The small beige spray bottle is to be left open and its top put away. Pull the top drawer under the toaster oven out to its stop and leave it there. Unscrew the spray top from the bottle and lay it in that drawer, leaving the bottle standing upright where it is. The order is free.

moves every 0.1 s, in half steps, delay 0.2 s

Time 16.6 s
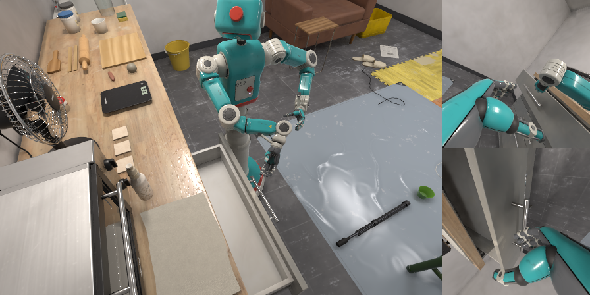C550 R530668371459478412486597482051t510501582i514561583m503561583r492561580l482562571e500652417 L567677434414496450450502586063t510508581i514431582m503430583r492430580l481431568e596655512

R473432486480480527500
R475438486482482523500
R479450488486486519500
R486466495491490513500
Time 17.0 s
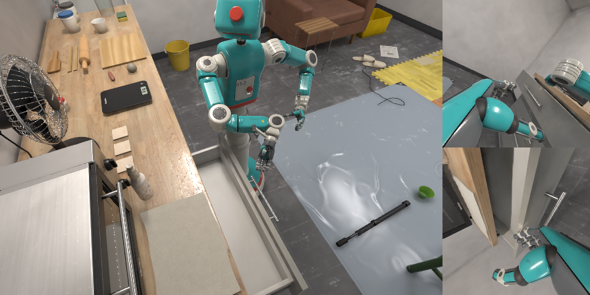C550 R526654367478459411472590466051t510501582i514561583m503561583r492561580l482562571e491647413 L567677434414496450450502586063t510508581i514431582m503430583r492430580l481431568e596655512

R492484499
hold
hold
hold
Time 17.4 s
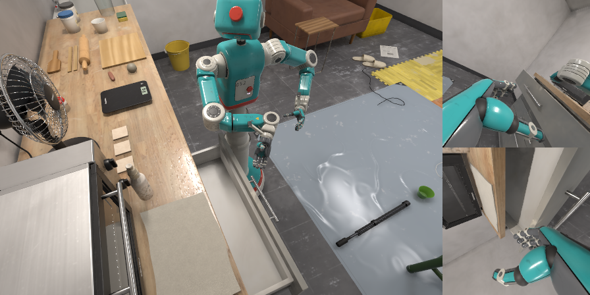C550 R524650366484455412469587461051t510501582i514561583m503561583r492561580l482562571e488645411 L567677434414496450450502586063t510508581i514431582m503430583r492430580l481431568e596655512

hold
hold
R496498502
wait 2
R496498502
R490498499500500504500
R473492490501502516500
R448484478501508534500
R418478470506512555500
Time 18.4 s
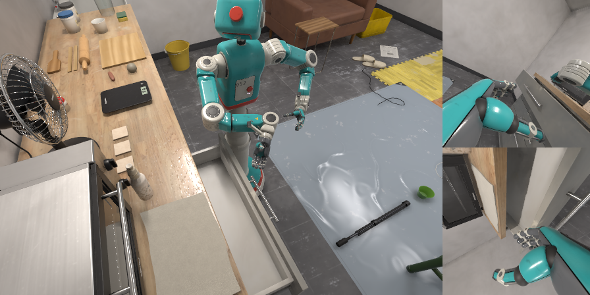C550 R522649365486454412464585461051t510501582i514561583m503561583r492561580l482562571e486644411 L567677434414496450450502586063t510508581i514431582m503430583r492430580l481431568e596655512

R389474463513518569500
R360472465520526578500e418456502
R340474473530534583500e409450513
R324480488540540579500e406456525
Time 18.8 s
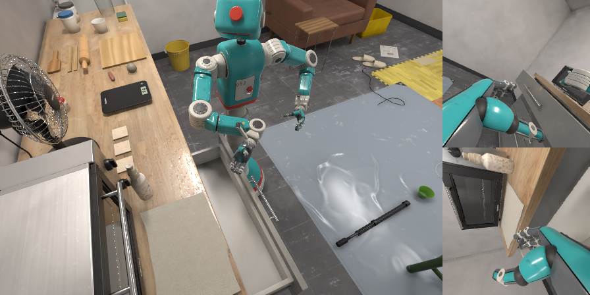C550 R496644357496460409420555479051t510501582i514561583m503561583r492561580l482562571e471637410 L567677434414496450450502586063t510508581i514431582m503430583r492430580l481431568e596655512

R321492504549544570500e407466537
R328504521554544558500e414478545
R347514534555540544500e428484547
R376520541550534532500e444492544
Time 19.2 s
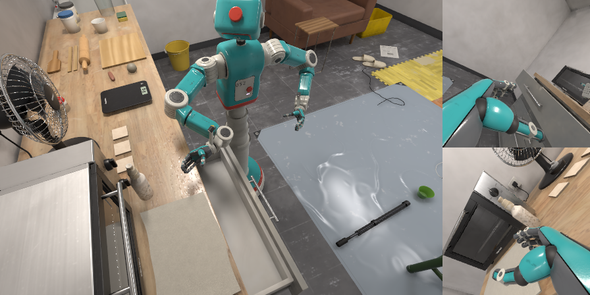C550 R459644358480489403402511519051t510501582i514561583m503561583r492561580l482562571e451630418 L567677434414496450450502587063t510508581i514431582m503430583r492430580l481431568e596655512

R409520539539526519500e461498533
R444514528525516510500
R477506514512508505500
R494500506
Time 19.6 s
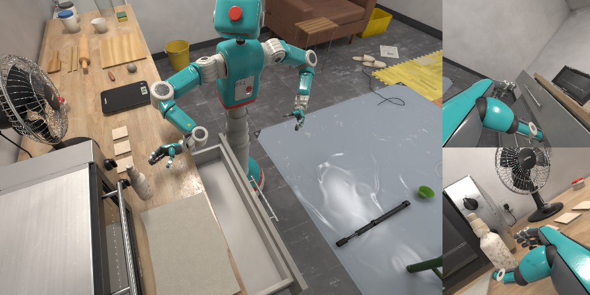C550 R442648365465510407406492534051t510501582i514561583m503561583r492561580l482562571e441629426 L567677434414496450450502586063t510508581i514431582m503430583r492430580l481431568e596655512

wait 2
R502498502
hold
L498498498500498496500t500495501i500505501m500505500r500505500l500504502
L493494485501496484500
L486490473502492472500t500494500i500506500m500505500r500505500
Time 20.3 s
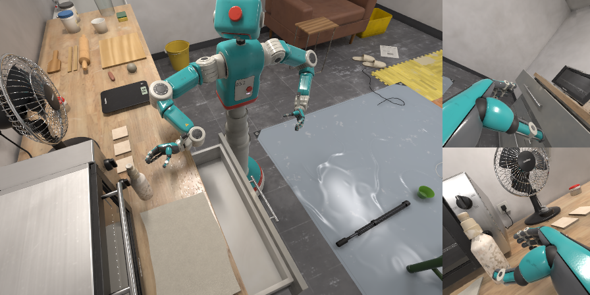C550 R442648365464510407407491535051t510501582i514561583m503561583r492561580l482562571e441629426 L567677434414497450450502586063t510508581i514431582m503430583r492430580l481431568e595655512

L479488460503490462500t500496500i500504500m500505500r500505500
L474486452503492458500t500491501i500504500m500503500l500502501
L466488449504496454500t500499500i500501500m500501500r500501500l500502501
L460492449504502454500t500487500i500506500m500503500r500501500
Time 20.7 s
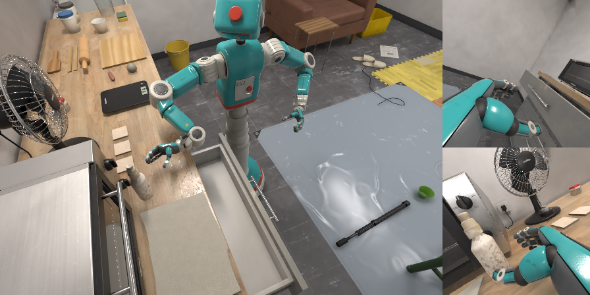C550 R442648365464510407407491535051t510501582i514561583m503561583r492561580l482562571e441629426 L563676425419519445447513583052t510500582i514438583m503438583r492438580l481436570e592661510

L454494450505506456500t500502499i500499500m500501500
L450494452505510456500
L447492456503514456500i500497500
L445492460503518458500
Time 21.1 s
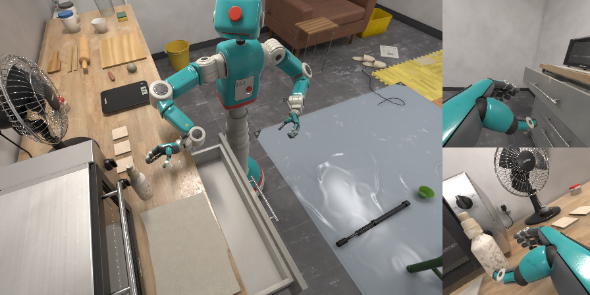C550 R442648365464510407407491535051t510501582i514561583m503561583r492561580l482562571e441629426 L555675415427543448454525585044t510494582i514441583m503439583r492438580l481437571e590668497

L443490463501522460500
L442490467501524460500t500501500
L442490471499526462500
L442490475499528464500
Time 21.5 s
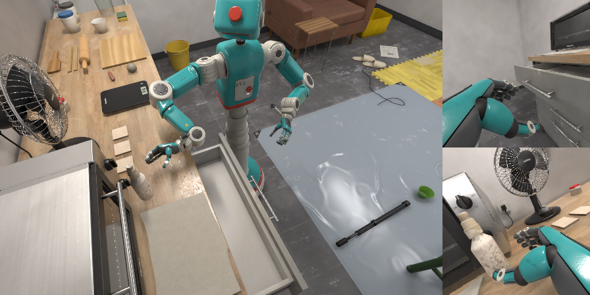C550 R442648365464510407407491535051t510501582i514561583m503561583r492561580l482562571e441629426 L542674405438568460479536591050t510499582i514439583m503439583r492438580l481437571e588669480

L443490480497528464500
L447490484497530464500
L449490488495530463500
L451490490495530465500
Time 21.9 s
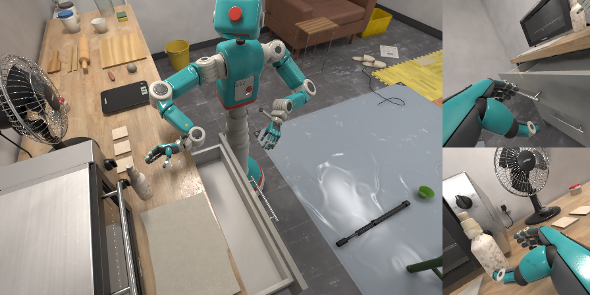C550 R442648365464510407407491535051t510501582i514561583m503561583r492561580l482562571e441629426 L530673401452582470509539592051t510500582i514439583m503439583r492438580l481437571e585664465

L452490494495530465500
L454492496493532465500e478460448
L456494499493532467500
L458494501493530467500
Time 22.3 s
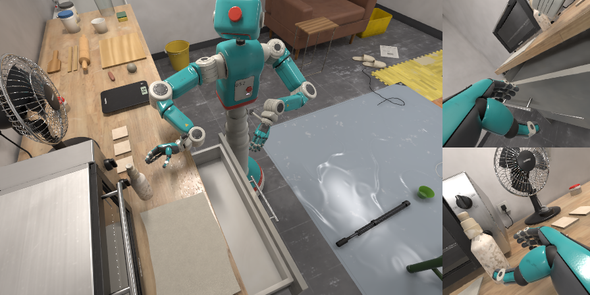C550 R442648365464510407407491535051t510501582i514561583m503561583r492561580l482562571e441629426 L520671398468592475539536585051t510500582i514439583m503439583r492438580l481437571e580658454

L461494505491530467500
L463494507491532467500
L465496507491532467500
L465498509491532467500
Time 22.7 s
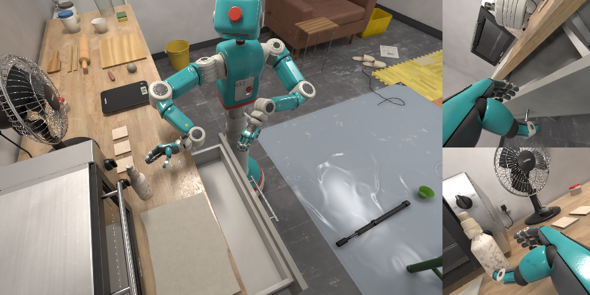C550 R442648365464510407407491535051t510501582i514561583m503561583r492561580l482562571e441629426 L513671398484595475562530573051t510500582i514439583m503439583r492438580l481437571e575651446

L467500511489532467500
L471500512489530467500
L473502512491528467500
L475502512492526471500
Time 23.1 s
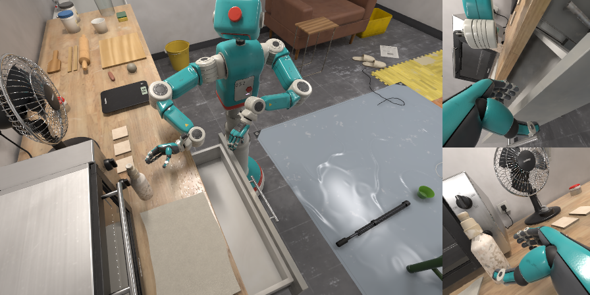C550 R442648365464510407407491535051t510501582i514561583m503561583r492561580l482562571e441629426 L505671400503595469584514552051t510500582i514439583m503439583r492438580l481437571e568644441

L481500511492522477500
L487500509493516483500
L496500506497508492500
hold
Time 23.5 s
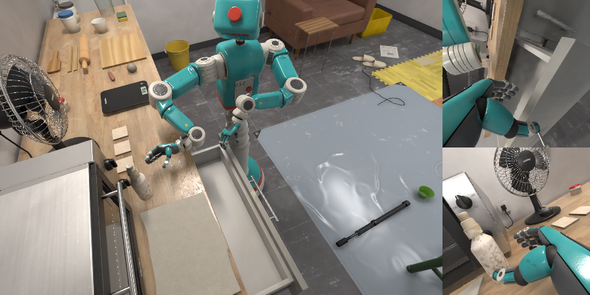C550 R442648365464510407407491535051t510501582i514561583m503561583r492561580l482562571e441629426 L502671401514592463592502538051t510500582i514439583m503439583r492438580l481437571e563641439

hold
L502498504500500500500
L500500504
L502516496
L505540484
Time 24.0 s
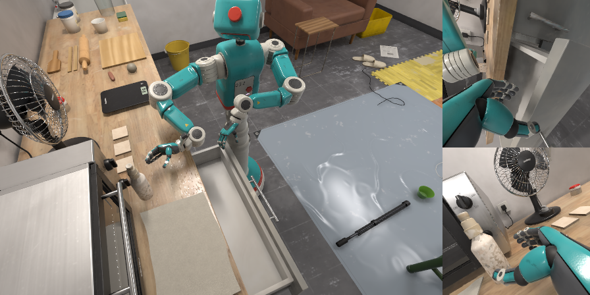C550 R442648365464510407407491535051t510501582i514561583m503561583r492561580l482562571e441629426 L501671401515591462593500536051t510500582i514439583m503439583r492438580l481437571e563640439

L508550479
L508548479
L505530486
L502512498
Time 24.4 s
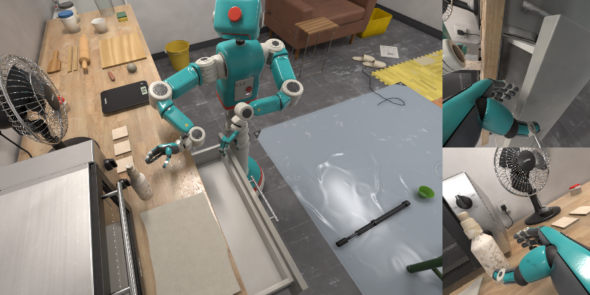C550 R442648364464510407407491535051t510501582i514561583m503561583r492561580l482562571e441629426 L502682396515591462593500536051t510500582i514439583m503439583r492438580l481437571e561645439

hold
L502498504
hold
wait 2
L502498504
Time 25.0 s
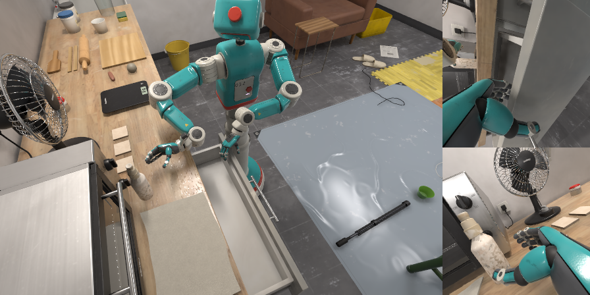C550 R442648365464510407407491535051t510501582i514561583m503561583r492561580l482562571e441629426 L502682396515591462593500536051t510500582i514439583m503439583r492438580l481437571e561646440

L502496506
hold
L502498504
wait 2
Lt500494500i500504500m500505500r500505500l500509502
hold
Lt500494500m500505500r500505500l500508501
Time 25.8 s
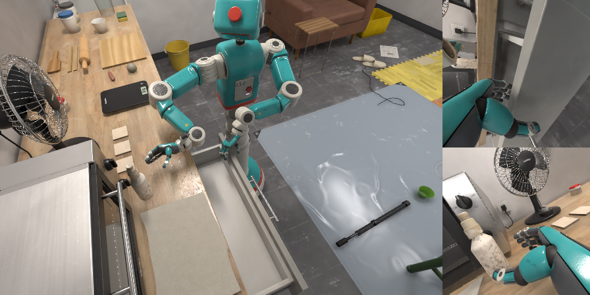C550 R442648365464510407407491535051t510501582i514561583m503561583r492561580l482562571e441629426 L503682396515591462593500536046t510497582i514441583m503441583r492441580l481442572e561646440

Lt500494500i500503500m500505500r500505500l500505500
Lt500495500i500504500m500505500r500505500l500504500
Lt500495500m500505500r500505500l500504500
Lt500496500i500504500m500505500r500505500l500504500
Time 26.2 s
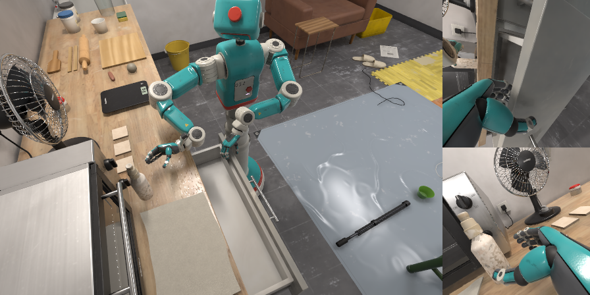C550 R442648365464510407407491535051t510501582i514561583m503561583r492561580l482562571e441629426 L503682396515591462593500536034t510490582i514445583m503447583r492447580l481449572e561646440

Lt500496500i500505500m500505500r500505500l500504500
Lt500496500i500505500m500505500r500505500l500505500
Lt500496500i500506500m500505500r500505500l501505500
Lt500496500i500506500m500505500r500505500l501505500
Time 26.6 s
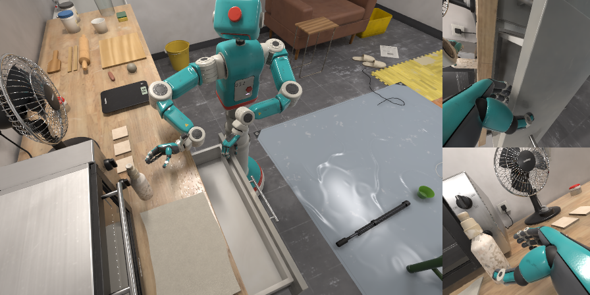C550 R442648365464510407407491535051t510501582i514561583m503561583r492561580l482562571e441629426 L502682396515591462593500536025t510486582i514450583m503453583r492452580l481453572e561646440

Lt500496500i500506500m500505500r500505500l500506500
Lt500496500i500506500m500500499r500501500l500500499
Lt500496500i500507499m500499499
Lt500496500i500501499l501499500
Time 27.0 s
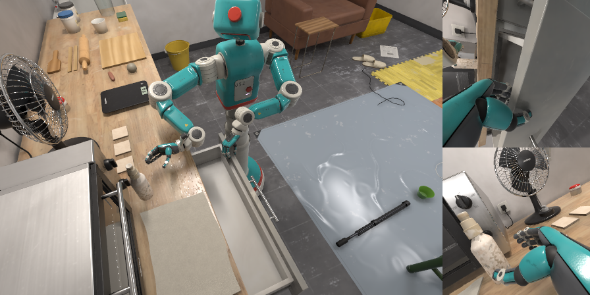C550 R442648365464510407407491535051t510501582i514561583m503561583r492561580l482562571e441629426 L502682396515591462593500536016t510482582i514456583m503455583r492456581l481457572e561646440

Lt501489497i500509497m500505499r500503499
Lt503473486i499519492m500510497r500506498l500501500
Lt506464472i499527486m500515494r501508497l500504499
Lt507464471i499527485r501508497
Lt507464471i499528485m501515494
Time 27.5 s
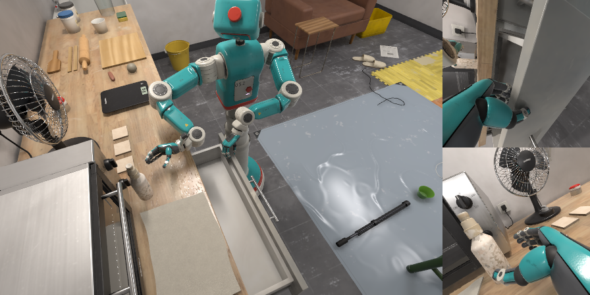C550 R442648365464510407407491535051t510501582i514561583m503561583r492561580l482562571e441629426 L502682396515591462593500536012t510479582i513457583m502456582r492456580l481457572e561646440

Ll501503500
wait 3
L510500507
L527500514m502515493r500507498l501503499
L550500522
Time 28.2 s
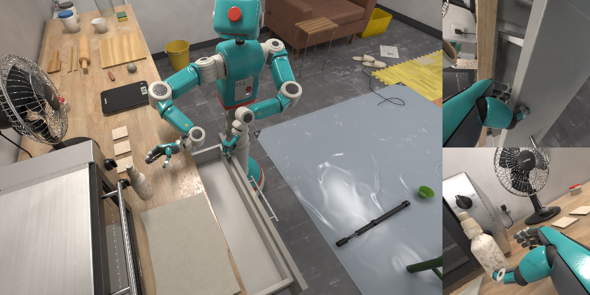C550 R442648364464510407407491535051t510501582i514561583m503561583r492561580l482562571e441629426 L503682396515591462593500535012t510478581i514457583m501456583r492456580l481458572e562646440

L574500530e567494519
L590500535m504516492
L597500538
L599500538
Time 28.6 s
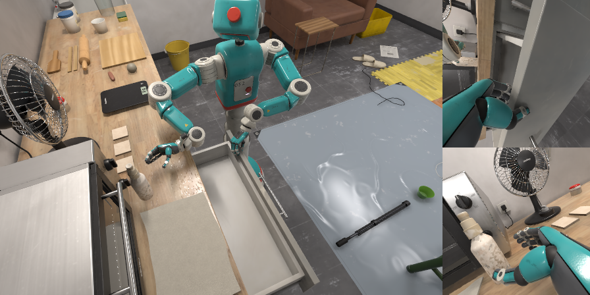C550 R442648365464510407407491535051t510501582i514561583m503561583r492561580l482562571e441629426 L515682401514591462594500535012t510478581i514457583m499457583r491456580l481459572e575645444

L601500538
L601500538
L603502538
L603502538
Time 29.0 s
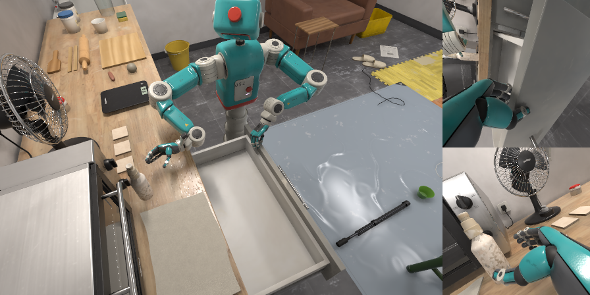C550 R442648365464510407407491535051t510501582i514561583m503561583r492561580l482562571e441629426 L535682409514591462594500535012t511479581i514457583m500457583r491456580l481459572e592643457

L601502538t505464471i498528484m504517491
L594502535
L580502528
L564502523
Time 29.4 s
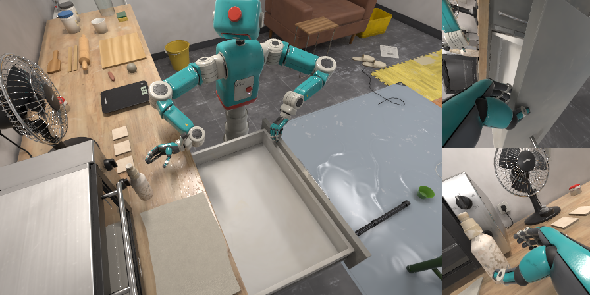C550 R442648365464510407407491535051t510501582i514561583m503561583r492561580l482562571e441629426 L557682418514591462594500535012t510479581i514457583m501457583r491457580l481459571e603639473

L549502518
L539502513
L533502511
L529502510
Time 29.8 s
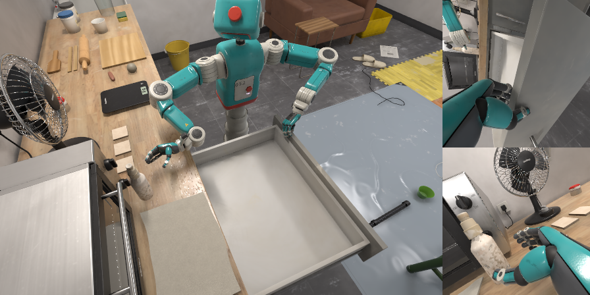C550 R442648365464510407407491535051t510501582i514561583m503561583r492561580l482562571e441629426 L565682421514591462593500535012t510479581i514458583m501457583r491457580l481459571e605637482

L520502506
Lt505465473i499529483r501508497
hold
R504496504
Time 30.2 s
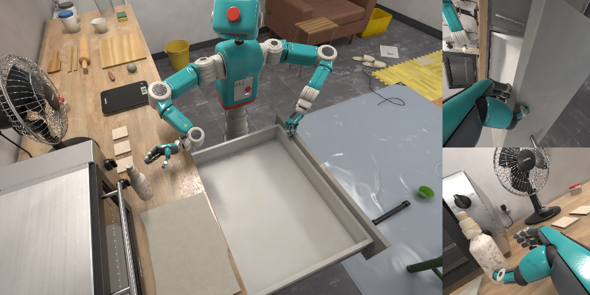C550 R441648364464510407407491535051t510501582i514561583m503561583r492561580l482562571e441629426 L567682422514591462594500535012t510477581i514456584m501456583r491455580l481458572e605636485

Rt500498500i500502500m500502500r500502500l500502499 Lt506467475i499526487m502514494r501506498l501502500
Rt500495500i500505500m500504500r500505500l500504498 L512502503t502483492i500513496m501507498r500503499l500501500
R504498504 L508502501t500501500i500501500m500501500r500501500l500501500
L504502500t499504500i499499500m500499500r500499500l500498500
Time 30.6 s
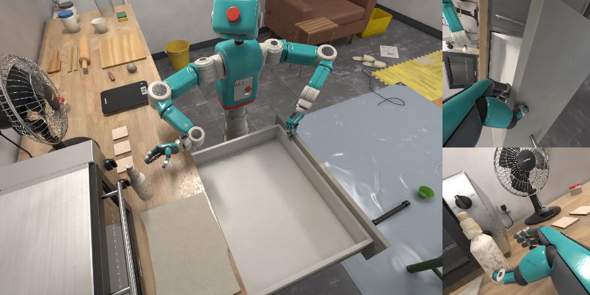C550 R442648365464510407407491535055t510499582i514563583m503563583r492563580l482563571e441629426 L568682422514591461594500535012t511476581i514454584m501454583r492453581l481456572e606636485

L500502500t499506500i499497499m499497499r500497500l499497500e499494488
L499484508t499516501i499491499m500490499r500492500l500490500
R498500502 L497460518t500522501i500481498m500479498r500482499l500478497
L492432527504504500500i500484499m502483499r500483499l501484498
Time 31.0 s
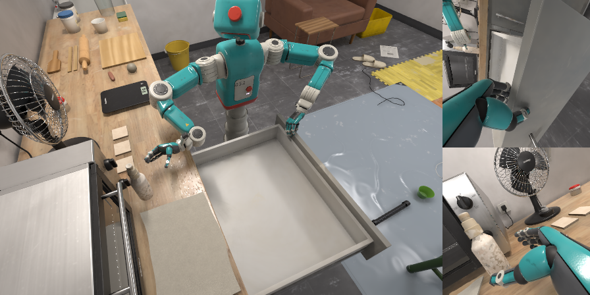C550 R442648365464510407407491535060t510496582i514566583m503565583r492566580l482565570e441629426 L568680422514591462593500536030t510486582i514447583m501446583r491447581l481450572e606635484

L488414529508512501500t500511500i500493499m502494499r500492499l501490498
L488414519512520499500i500501500l501499500
L489424507516526499500
R495502492 L488432499520530502500r500501500
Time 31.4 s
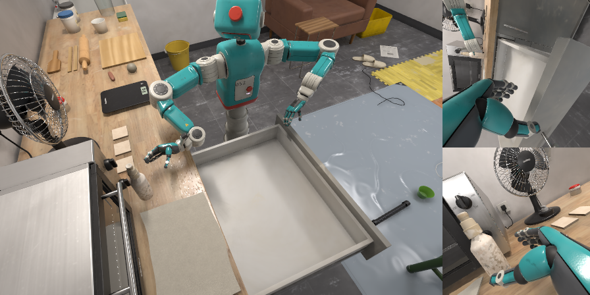C550 R442648365464510407407491535060t510496582i514566583m503565583r492566580l482565570e441629426 L566665427512593466596498528056t510501582i514436582m502435582r491435580l482436570e606630487

R486506477500502500500 L488434499520530502500m500501501
R478508470500506500500 L488434499520532500500
R476510470500506500500 L488432499520532500500
R478510470500504500500 L488432499520530502500e478468446
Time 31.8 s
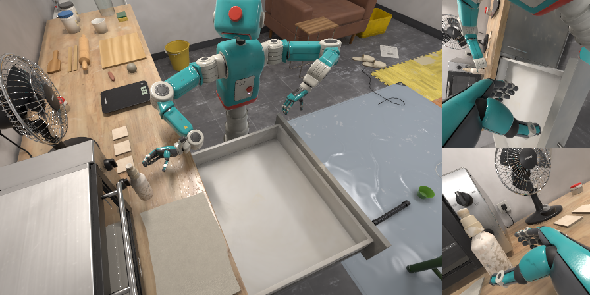C550 R438650359462510408408491537060t510496582i514566583m503565583r492566580l482565570e443629424 L563649426505598480600496503055t510501582i514437583m503437583r491436580l482436570e604625478

R480508472500504500500 L488434501518530501500e474464448
R485504481 L488436501518530499500e470464450
R494500494500502500500 L488440499518528499500
L492450501516524501500
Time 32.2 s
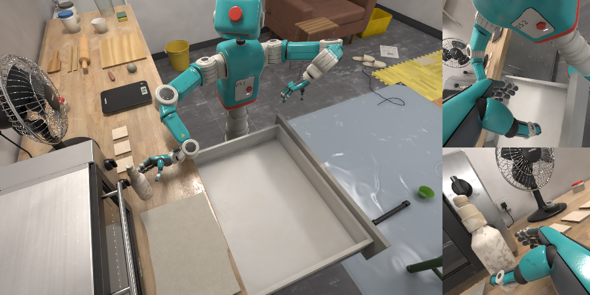C550 R435652354460510409409491539060t510496582i514566583m503565583r492566580l482565570e447630421 L561637426502600491598497483055t510501582i514437583m503437583r491436580l482436570e600618468

L494462502512518501500
L498476504506510500500
L500490504502504500500
hold
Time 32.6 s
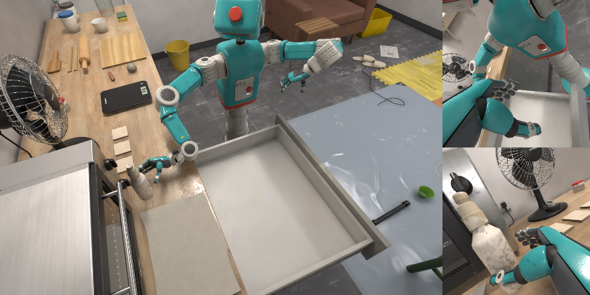C550 R435652354459510409409491540060t510496582i514566583m503565583r492566580l482565570e447630421 L559629426501600500595499470055t510501582i514437583m503437583r491436580l482436570e595614462

hold
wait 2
R504498506
L502502502
R504496504
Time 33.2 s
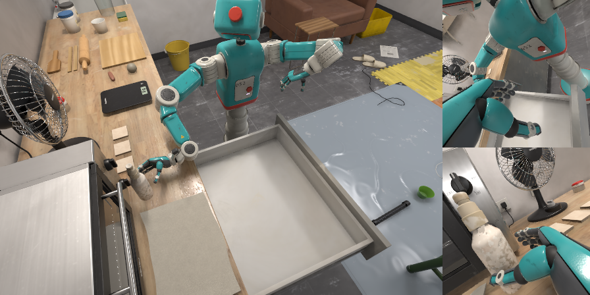C550 R435652354459510409409491540060t510496582i514566583m503565583r492566580l482565570e447630421 L559629426501600500595499469055t510501582i514437583m503437583r491436580l482436570e595613461

hold
hold
R500498502
R493500489
R488502475
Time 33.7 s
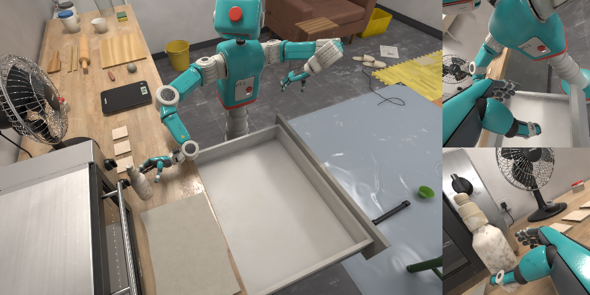C550 R435652354459510409409491540060t510496582i514566583m503565583r492566580l482565570e447630421 L559629426501600500595500469055t510501582i514437583m503437583r491436580l482436570e595614461

R486504469
R484504469
R484504471
R486502473
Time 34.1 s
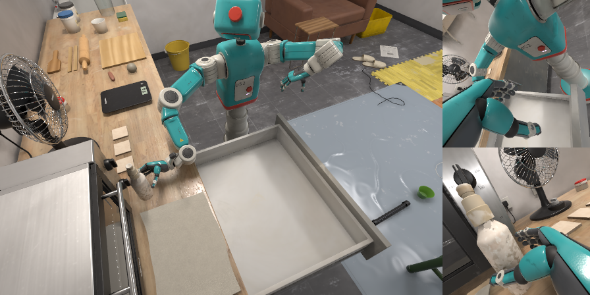C550 R432653348459510409409491540060t510496582i514566583m503565583r492566580l482565570e452632417 L559629426501600500595499469055t510501582i514437583m503437583r491436580l482436570e595614461

R491500485
R498498498
hold
hold
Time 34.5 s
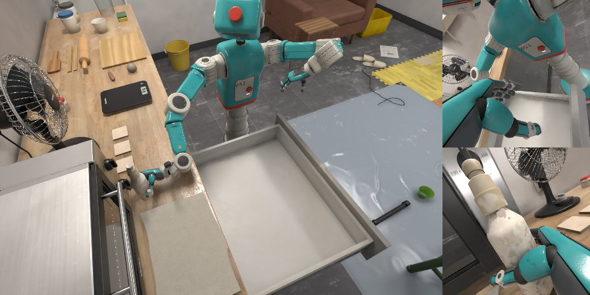C550 R430654343459510409409491540060t510496582i514566583m503565583r492566580l482565570e456634415 L559629426501600500595499469055t510501582i514437583m503437583r491436580l482436570e595614461

hold
hold
R502496506
hold
R502496506
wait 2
Rt500506500i500495500m500495500r500495500l500495502
hold
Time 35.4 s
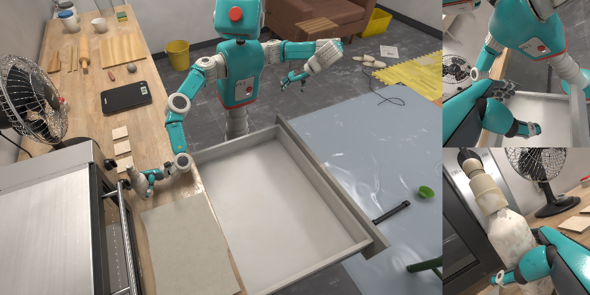C550 R430654343459510409409491540060t510496582i514566583m503565583r492566580l482565570e456634415 L559629426501600500595499469055t510501582i514437583m503437583r491436580l482436570e595614461

Rt500506500l500495502
Rt500506500i500496500m500495500r500495500l500496501
Rt500506500i500496500m499495500r500495500l500496500
Rt500506500i500496500m499495500l499500500
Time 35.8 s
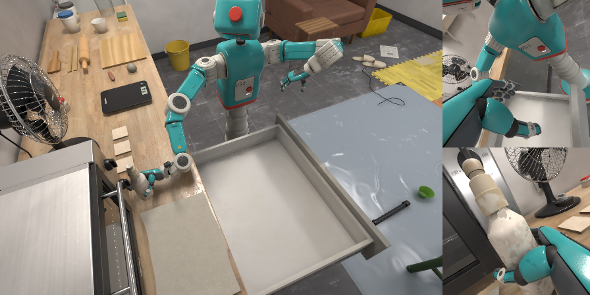C550 R430654343459510409409491540048t510502582i514561583m503560583r492561580l482558572e456634415 L559629426501600500595499469055t510501582i514437583m503437583r491436580l482436570e595614461

Rt500501500i500496500m500495500r500495500l500503499
Ri500496500m500495500r500495500
Rt499499500i500495500m500495500r500495500
Ri500495500m500495500r500495500
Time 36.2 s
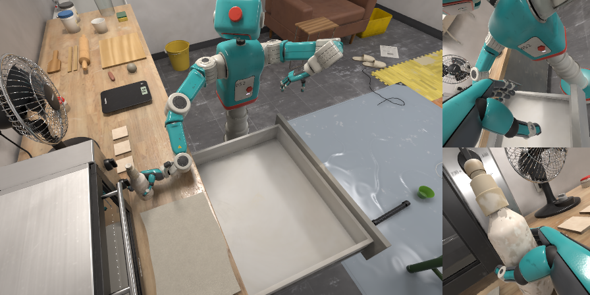C550 R430654343459510409409491540040t511504582i514555583m503553583r492554580l482558572e456634415 L559629426501600500595500469055t510501582i514437583m503437583r491436580l482436570e595614461

Ri500495500m500495500r500495500
Ri500495500m500495500r500495500
Ri500499500m500495500r500495500 Lt500501500i500499500r500502500
Rm500495500r500495500 Lt500503500i501497500m500498500r500513499l500505502
